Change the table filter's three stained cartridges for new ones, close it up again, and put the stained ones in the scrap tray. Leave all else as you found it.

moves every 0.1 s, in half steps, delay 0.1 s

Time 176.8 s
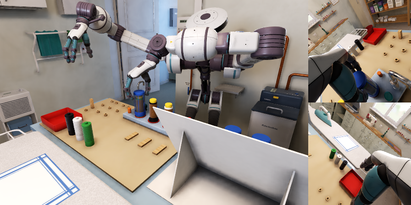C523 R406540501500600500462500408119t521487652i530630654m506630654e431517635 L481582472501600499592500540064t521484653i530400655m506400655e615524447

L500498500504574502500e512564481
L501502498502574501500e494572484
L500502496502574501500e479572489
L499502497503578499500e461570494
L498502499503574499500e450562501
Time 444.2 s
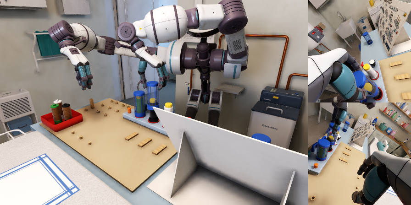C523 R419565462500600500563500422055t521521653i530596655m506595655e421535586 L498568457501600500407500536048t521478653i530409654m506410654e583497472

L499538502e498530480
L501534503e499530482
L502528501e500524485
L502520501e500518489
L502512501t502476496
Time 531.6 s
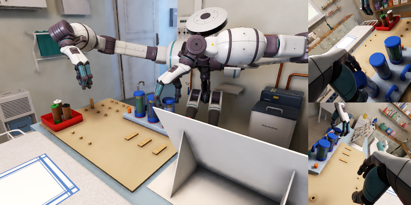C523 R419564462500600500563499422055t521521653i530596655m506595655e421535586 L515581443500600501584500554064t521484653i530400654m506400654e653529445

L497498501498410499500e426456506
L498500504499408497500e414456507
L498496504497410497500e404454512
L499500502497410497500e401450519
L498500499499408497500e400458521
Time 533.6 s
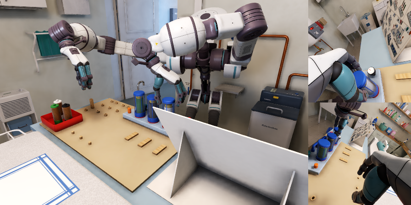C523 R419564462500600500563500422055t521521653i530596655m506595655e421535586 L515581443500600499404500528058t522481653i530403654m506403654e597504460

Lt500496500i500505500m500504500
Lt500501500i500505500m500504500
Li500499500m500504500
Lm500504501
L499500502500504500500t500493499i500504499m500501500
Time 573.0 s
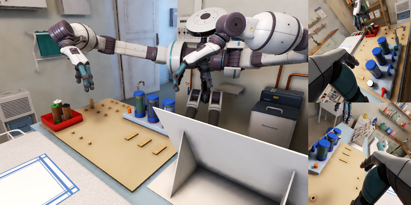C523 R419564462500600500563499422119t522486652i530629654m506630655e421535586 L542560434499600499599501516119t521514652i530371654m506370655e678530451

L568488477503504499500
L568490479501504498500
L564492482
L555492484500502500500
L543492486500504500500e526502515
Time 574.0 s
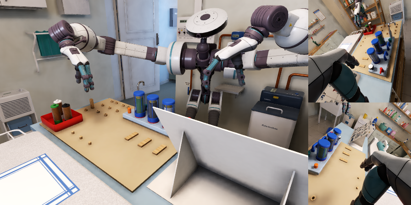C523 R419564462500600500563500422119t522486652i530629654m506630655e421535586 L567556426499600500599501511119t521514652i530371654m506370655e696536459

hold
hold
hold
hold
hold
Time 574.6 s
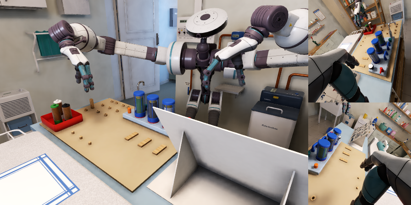C523 R419564462500600500563500422119t522486652i530629654m506630655e421535586 L567556426500600500599500511119t521514652i530371654m506370655e696536459

hold
hold
hold
hold
hold
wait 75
done
